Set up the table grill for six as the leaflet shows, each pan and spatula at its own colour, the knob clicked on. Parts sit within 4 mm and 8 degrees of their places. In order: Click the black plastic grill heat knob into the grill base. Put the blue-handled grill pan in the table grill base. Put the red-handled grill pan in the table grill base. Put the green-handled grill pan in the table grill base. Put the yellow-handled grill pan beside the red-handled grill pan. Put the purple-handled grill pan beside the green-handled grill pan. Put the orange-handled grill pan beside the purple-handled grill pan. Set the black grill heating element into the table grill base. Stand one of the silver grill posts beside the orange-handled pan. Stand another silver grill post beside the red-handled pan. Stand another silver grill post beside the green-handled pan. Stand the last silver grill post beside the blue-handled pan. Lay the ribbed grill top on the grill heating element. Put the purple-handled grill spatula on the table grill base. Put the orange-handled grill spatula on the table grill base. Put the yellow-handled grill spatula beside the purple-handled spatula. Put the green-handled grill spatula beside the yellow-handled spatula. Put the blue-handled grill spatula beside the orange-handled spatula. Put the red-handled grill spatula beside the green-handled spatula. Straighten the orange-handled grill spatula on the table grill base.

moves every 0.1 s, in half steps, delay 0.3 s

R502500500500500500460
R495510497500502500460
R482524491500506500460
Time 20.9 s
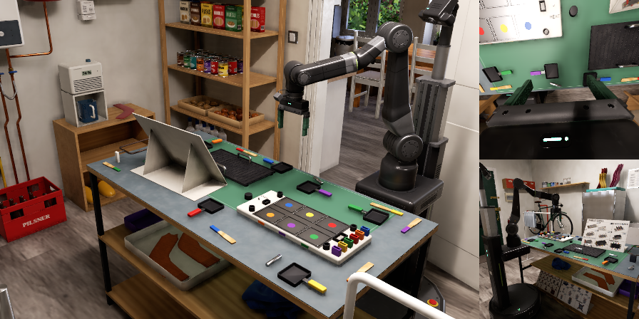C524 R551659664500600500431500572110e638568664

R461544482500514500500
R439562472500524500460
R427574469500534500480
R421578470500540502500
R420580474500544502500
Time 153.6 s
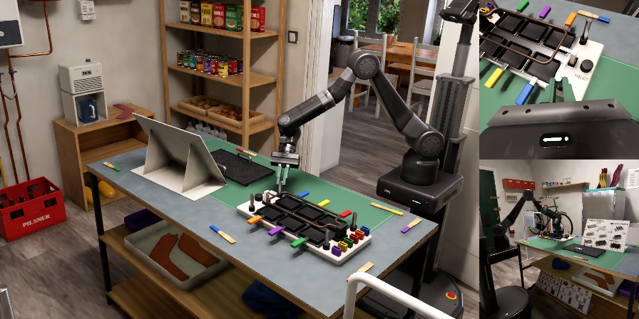C524 R540705638480571432404500528012e616594674

R501494502
R504480509
R508464519
R507462529499504498500
R500466539498510493500
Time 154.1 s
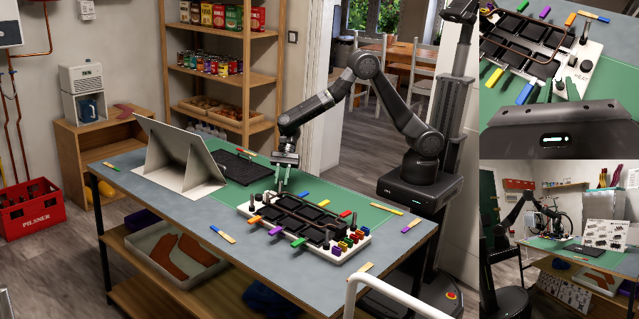C524 R539704638480571432404500528025e616594674

R489476567495522486500
R482486594493534478500
R474496615489546470500
R470502622486556465495
R467506626481564462500
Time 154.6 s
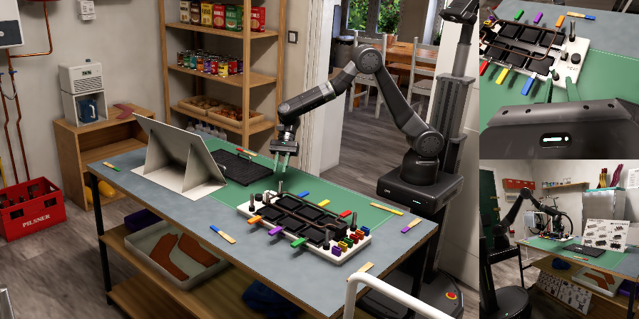C524 R538696652477571433409508540025e620590679

R466508623478570459500
R466510623475572460500
R464514623473572462500
R462516622469570461500
R461516620466568462500
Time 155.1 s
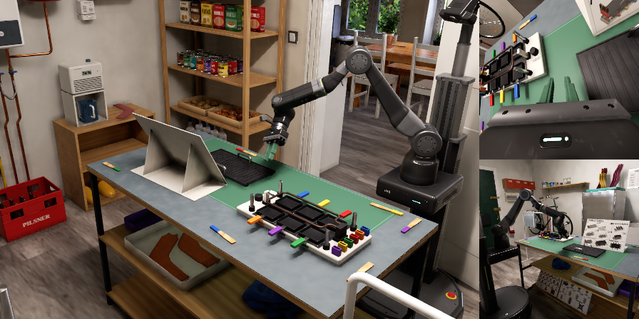C524 R529697685465570438454545576020e617594695

R462518622467564469500
R464520623468558473500
R469522612471546476500
R474522592478536482500
R483520566486524490500
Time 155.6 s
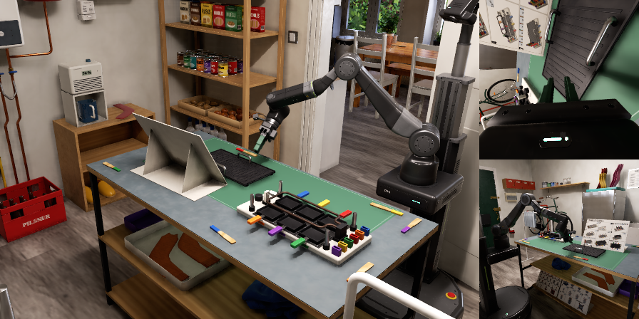C524 R518702720450566444522572566020e613605712

R489514541491514496500
R495506519
R498500506500502500500
hold
R502498499
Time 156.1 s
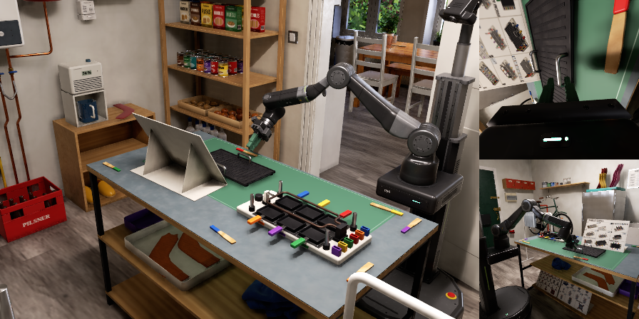C524 R512708739445564446546577544020e609617724

R501500496
R492506490
R484512481
R483514479
R487516480
R488516482
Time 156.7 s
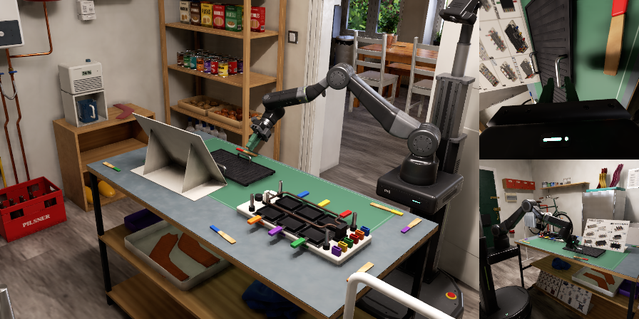C524 R512708739445564447546577545020e608618724

R486518484
R486516484
R488514482
R491510485
R494508492
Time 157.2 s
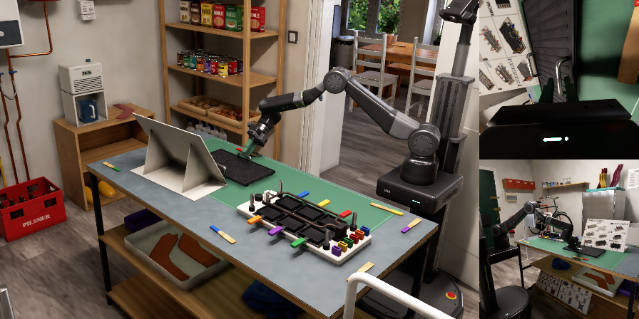C524 R507714734445564447546577545020e605622722

R497504497
R501500498
hold
R502496499500500500480
hold
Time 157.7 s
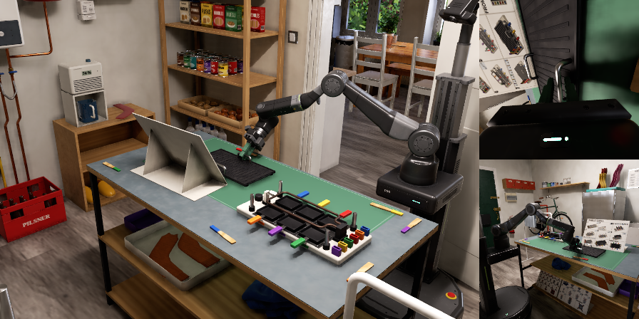C524 R504717731445564447546577545020e603625721

hold
hold
hold
R502496501502500501500
hold
hold
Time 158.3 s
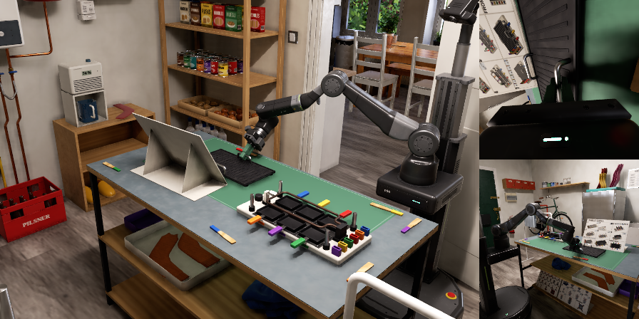C524 R504717731445564447547577544010e603625721

hold
hold
R500494500
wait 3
R499480496497500505500
R494464492493500511500
R489448487488500515500
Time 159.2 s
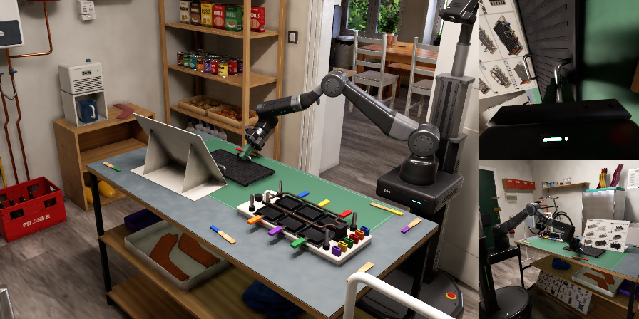C524 R504717731445565447547576545010e602625721

R484438481482500520500
R481434478482498522500
R479436478482498520500
R477440476482498520500
R479440476484500521500
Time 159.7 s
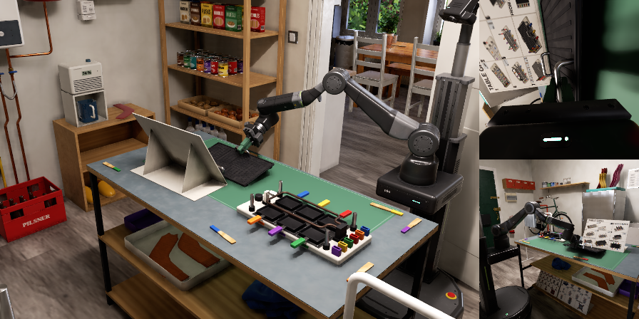C524 R500706728438552441537586535009e604622721

R484438481488500515500
R491436487491498510500
R497444495496498507500
R501452498496500507500
R504470501
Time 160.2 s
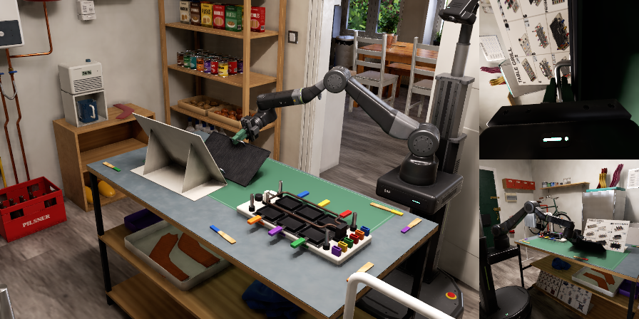C524 R494691722432534435525594523009e605620721

R504484501497500505500
hold
R502492501495500505500
hold
hold
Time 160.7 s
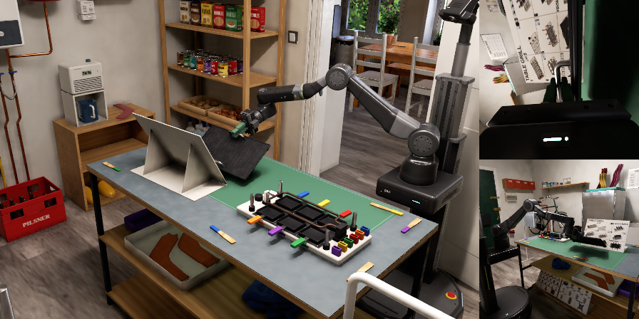C524 R494684721431532435523595523009e607617720

R512476487
R518458472
R529438452497500505500
R536434441
R541434430
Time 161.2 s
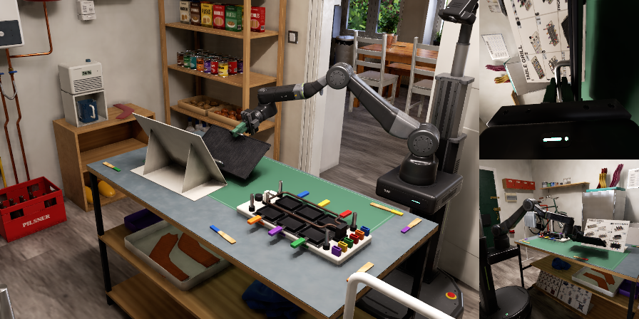C524 R495682719431532435523595522009e607616720

R542440424
R543446420
R544448418
R547456415495500503500
R549462416
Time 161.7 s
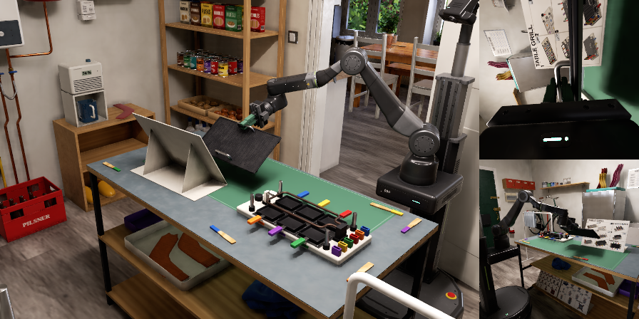C524 R504667701430531435522595522009e617598709

R549466416
R546466417497498503500
R546468417
R546468417
R549472416497500503500
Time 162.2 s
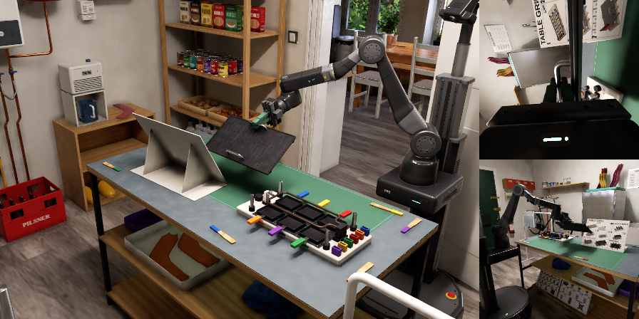C524 R516658678430531436523595521009e630584696

R551476416
R551482416
R550488418
R549490414
R550490410
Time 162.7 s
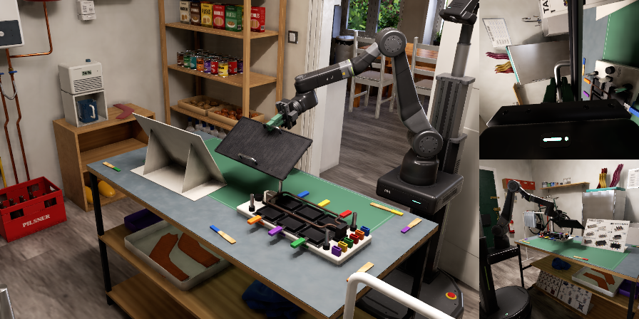C524 R528652655429531437522595522009e643576685

R550492410
R550494412498500501500
R552500412
R552506412
R549516416
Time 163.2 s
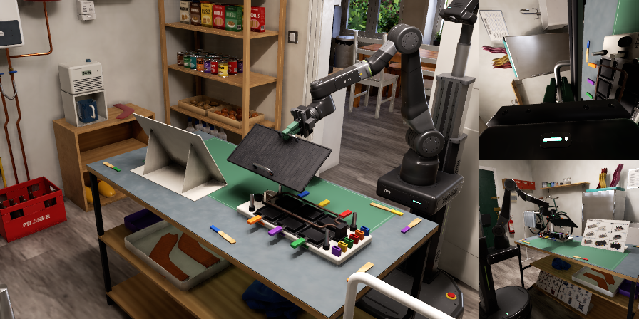C524 R541652631429531437523595522009e653571677

R546522419495498503500
R542530424
R539534436
R529532454
R518522472
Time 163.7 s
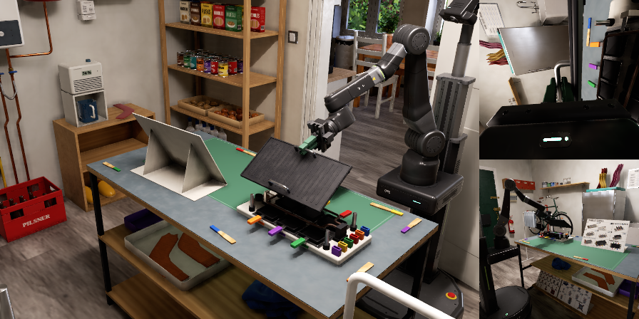C524 R553658607428531438523595521009e656571670

R509508488
R505496497
hold
hold
R496504499
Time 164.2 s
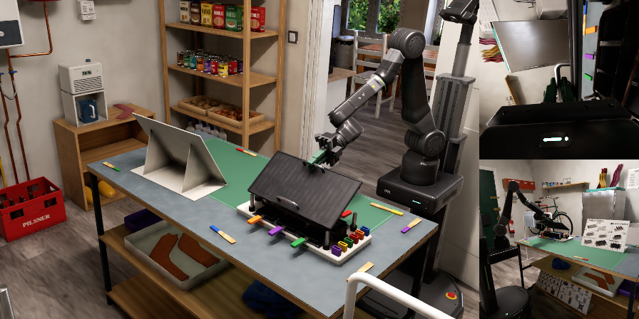C524 R559665598429532437523595521009e651573665

R493514496497502503500
R492516498
R500510500
R510514509
R517518515
R520522518
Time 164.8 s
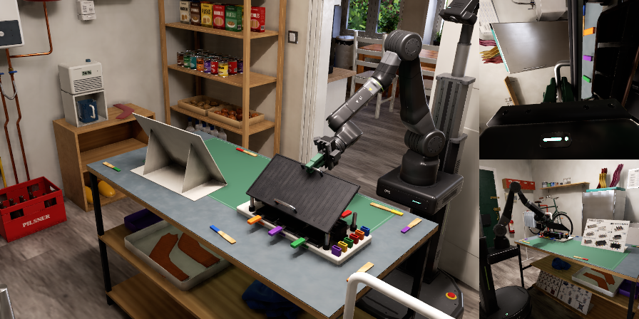C524 R557669597428531438523595521009e647575664

R520528518
R521530516
R519530515
R517530515
R515532514
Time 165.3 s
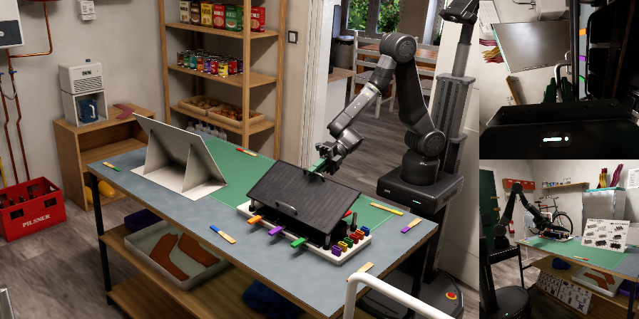C524 R560675600428529437522596519010e643577664

R513530512
R513530512502500501500
R512526509
R510522509502500501500
R507512504502500499500
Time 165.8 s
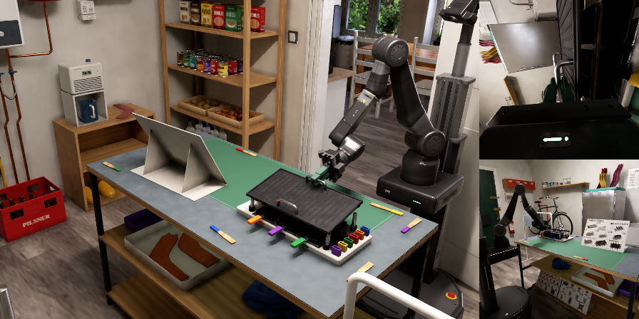C524 R564684604428530437522596519010e636581664

R506502502
R504496501502500501500
hold
hold
hold
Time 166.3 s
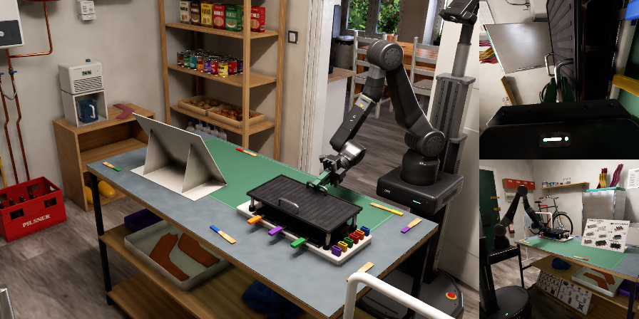C524 R566690606428531437523595520010e632583663

R500498500
R498500499
R500502500
R503502503
R505504503
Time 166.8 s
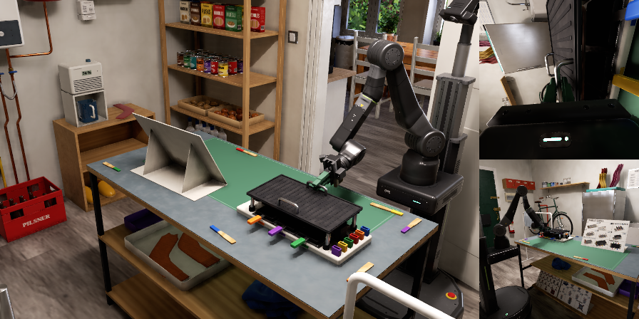C524 R566690606428531438523595521010e632583663

R505506503
hold
R504500501
hold
hold
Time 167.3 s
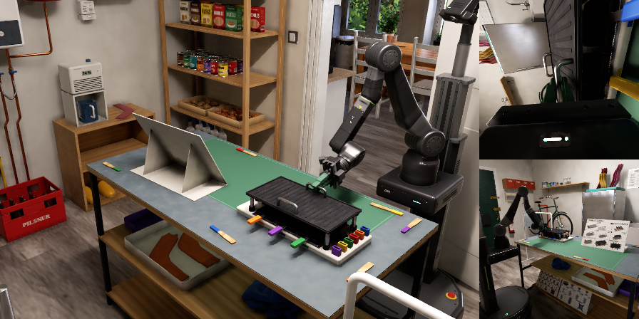C524 R565692606428531438523595521010e630585663

R502496501
hold
hold
hold
hold
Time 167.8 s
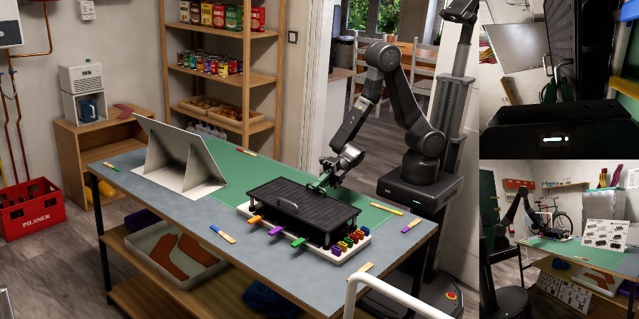C524 R565692606428531438523595521010e630585663

hold
hold
hold
R504496501502500501514
R502498501500500500510
R502498501
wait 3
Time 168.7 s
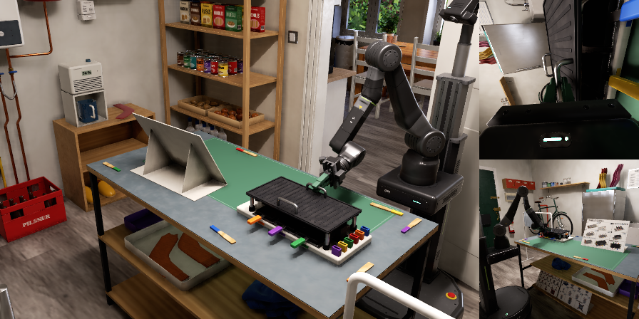C524 R565692606428532438524595521010e630585663

hold
R511496507
R524492519
R534486527
R538480530504500499500
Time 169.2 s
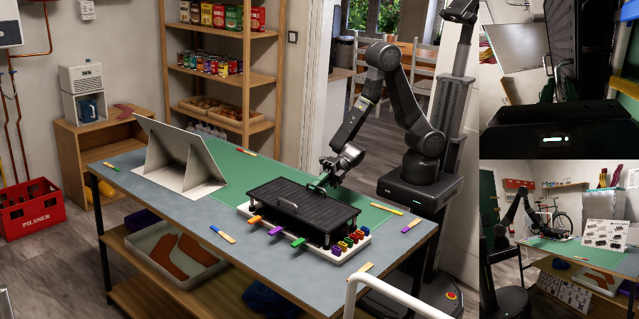C524 R566692606428531438524595521020e630585663

R545468534514496495500
R558452540527492492500
R560446538533492492500
R554456533533492492514
R541468525529492493500
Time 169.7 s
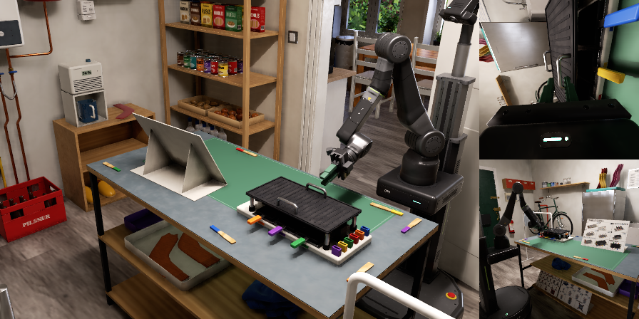C524 R576686614431538439525593528020e640578668

R532476519522494493500
R527480515520496493500
R525484515518496494500
R518482509516496496500
R516484508516494496500
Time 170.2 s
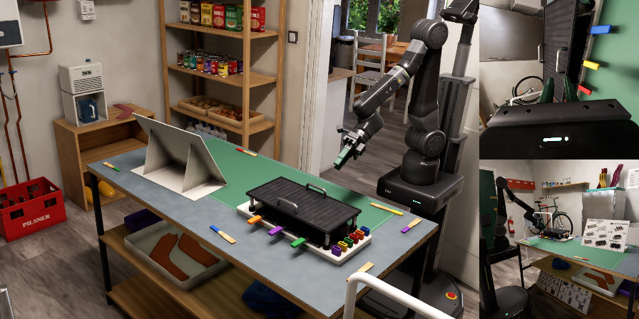C524 R588676622438557446528581552023e673566674

R517484506513494497500
R523482506516494496500
R534480505520490493500
R541478502525488492500
R548480500532486488500
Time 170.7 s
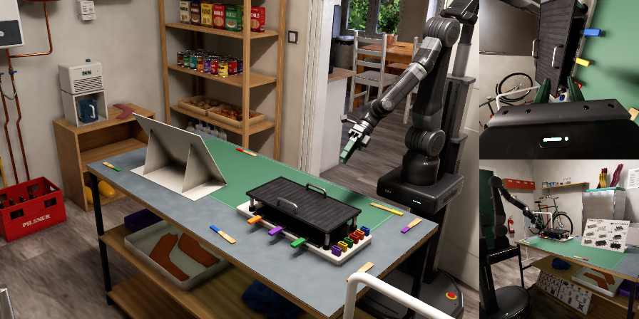C524 R594672625444567451528571565034e686565677

R558482492537482485500
R562490477540476481500
R562502458543470476500
R555520440547464471500
R545534429546462466500
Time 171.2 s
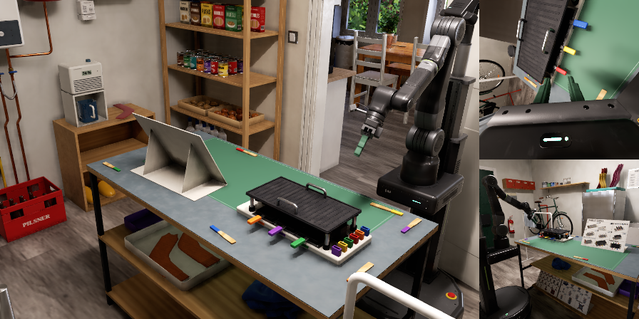C524 R607666624458584466523546585034e695565685

R538544427543460462500
R535550429542458459500
R534554432538458456500
R534558434533460453500
R531562436530460450500
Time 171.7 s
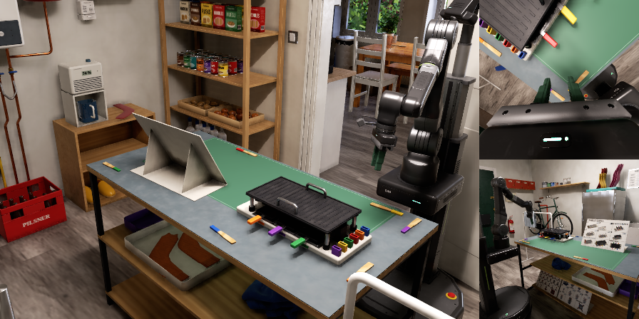C524 R620674607492600497498503600034e682566668

R531564438528462449500
R536572441524464448500
R540578448520468447500
R544578466517472451500
R547574485511478457500
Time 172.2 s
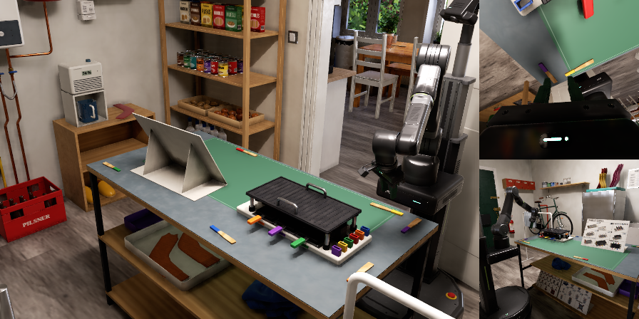C524 R628690589530590532457483589034e662581631

R550564507509484465500
R548550523508488471500
R538530528503492480500
R525516523501496488500
R511504513
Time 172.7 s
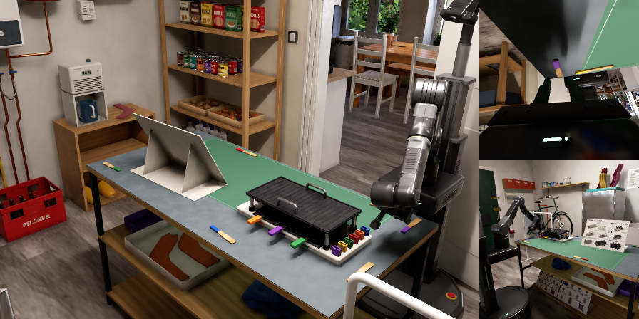C524 R641710584553567552433495575034e653604605

hold
hold
hold
hold
R499500502
R499502504
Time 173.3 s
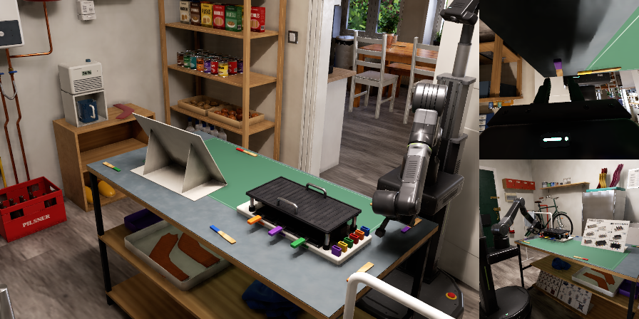C524 R645713587557562554431499573034e653607603

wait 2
R501500502
R501514502
R504528501
R502532501
R501526502
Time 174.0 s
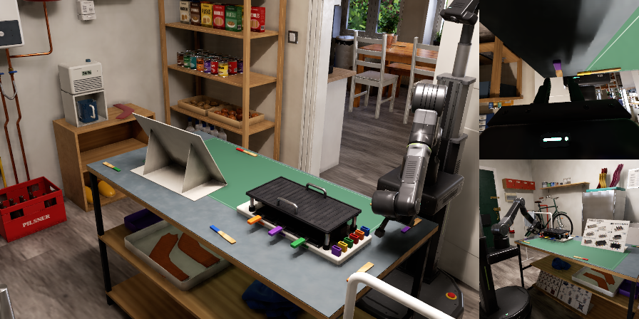C524 R645714588557562554431499573034e652608603

R501518504
R501514504
R499508502
hold
R499500502498500499500
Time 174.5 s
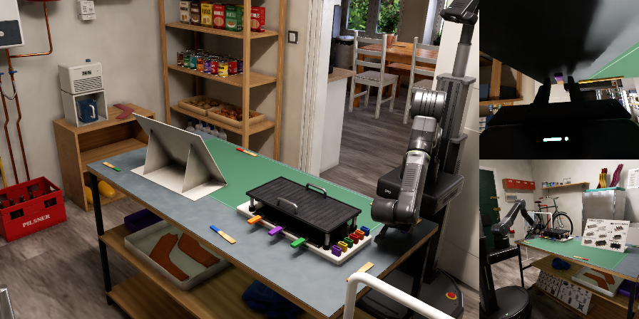C524 R646721588557562554431499573034e651612600

R499500502498500499466
R500500500500500500500
hold
hold
R501500504
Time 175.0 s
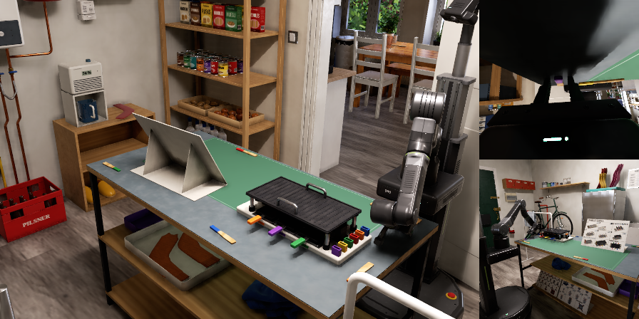C524 R646722588557561554431500573033e651613599

hold
hold
hold
R499480502498500501500
R496458501495500505500
R485434494488500513500
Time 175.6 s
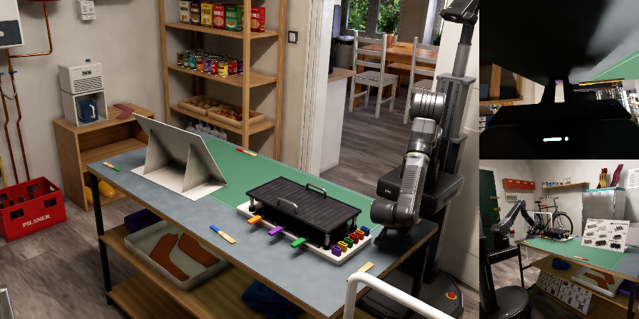C524 R646722588557561554431500573015e651613599

R471420484480500522500
R450412468471500532500
R433412456463500538500
R420418450457498545500
R410428448454498548500
